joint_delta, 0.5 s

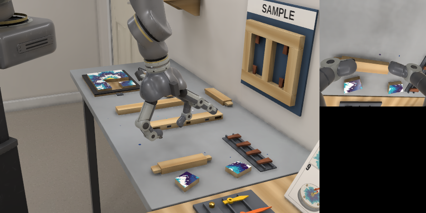R joints 63 39 -10 132 -86 -14 49, 210 -392 902, 15 -12 -98, 88 -43 19, 49, tips 0 -37 159, 30 122 159, 0 35 161, -30 125 157. Torso joints 889. Base. Camera -577 -792 1355, 80 44 -40, 48 -88 0

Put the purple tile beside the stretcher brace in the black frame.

R492549400411281347741499t500500500i500503497m500500500r500500500 B500500500
